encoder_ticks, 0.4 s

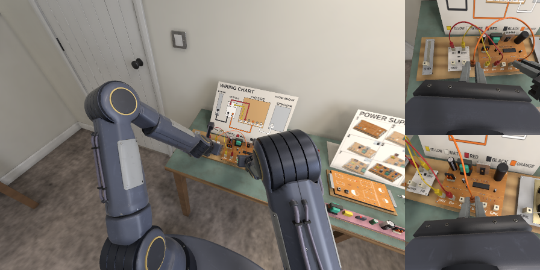R joints -48 63 -37 104 -19 -17 34, 579 9 67, 67 22 -70, 31 -95 0, 11. L joints 10 38 16 116 44 -25 -66, 564 163 112, 70 -10 -71, -14 -99 0, 11. Torso joints 479. Base. Camera 48 30 734, 65 25 -72, 36 -93 0
1502,2768,1626,3226,1833,1851,2430,11,2166,2478,2233,3365,2549,1759,1294,11,479,0,0,2048

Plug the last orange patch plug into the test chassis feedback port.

1510,2788,1630,3216,1837,1845,2430,0,2166,2478,2232,3364,2550,1760,1293,0,479,0,0,2048
